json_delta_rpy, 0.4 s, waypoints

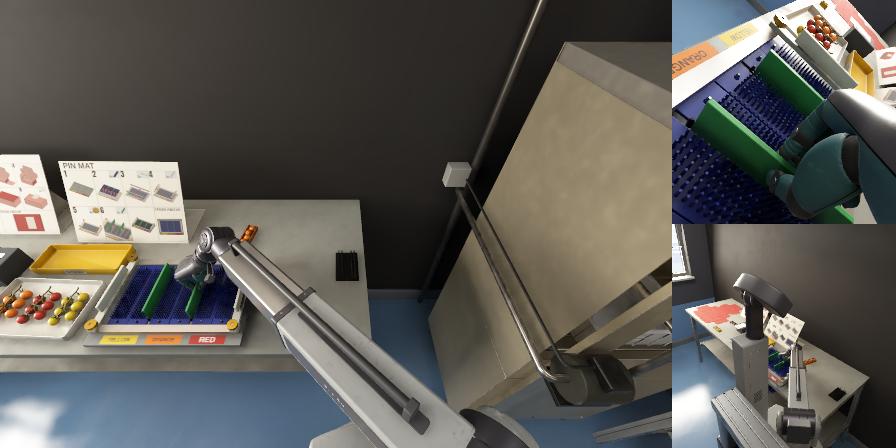R 497 609 67, 0 3 -100, -9 100 3, 0, tips 15 40 121, 19 55 121, 6 54 122, -7 29 71, -16 29 64. Base. Head 1 46. Camera 32 172 832, 70 2 -72, 3 -100 0

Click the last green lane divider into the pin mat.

{"arm": {"position": {"x": 0.6, "y": 0.5, "z": 5.0}, "rotation": {"roll": -0.3, "pitch": 0.6, "yaw": 0.0}, "thumb": {"thumb_x": 4.9, "thumb_y": 31.7, "thumb_z": -19.1}, "index": {"index_x": 0.5, "index_y": -17.3, "index_z": -7.3}, "middle": {"middle_x": -1.9, "middle_y": -16.6, "middle_z": -9.4}, "ring": {"ring_x": -0.5, "ring_y": -0.1, "ring_z": -3.0}, "little": {"little_x": 2.0, "little_y": 0.8, "little_z": 2.5}}, "base": {"forward": 0.1, "left": -0.6, "turn_left": 0.0}, "head": {"pan": 0.1, "tilt": 0.0}}
